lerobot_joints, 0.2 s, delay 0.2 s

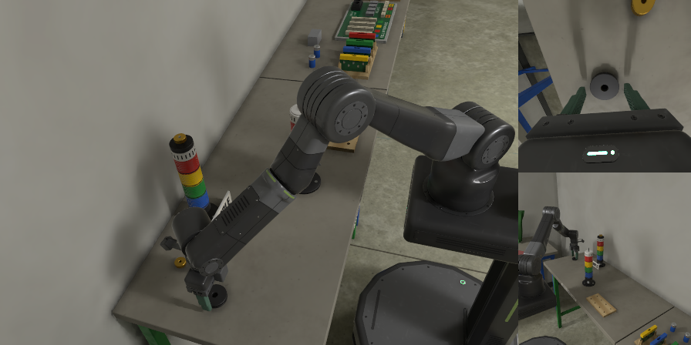R joints -45 65 57 0 58 44, 567 412 30, 0 0 -100, 1 -100 0, 71. Torso joints 520. Base. Camera 200 856 911, 31 -66 -69, -94 -34 -10
{"j1.pos": -44.9, "j2.pos": 64.9, "j3.pos": 57.0, "j4.pos": -0.1, "j5.pos": 57.7, "j6.pos": 44.4, "grip.pos": 65, "t1.pos": 519.7, "forward.pos": 0.0, "left.pos": 0.0, "turn_left.pos": 0.0}

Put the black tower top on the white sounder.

{"j1.pos": -44.9, "j2.pos": 66.2, "j3.pos": 56.8, "j4.pos": -0.1, "j5.pos": 56.8, "j6.pos": 44.5, "grip.pos": 62, "t1.pos": 519.7, "forward.pos": 0.1, "left.pos": 0.1, "turn_left.pos": 0.0}
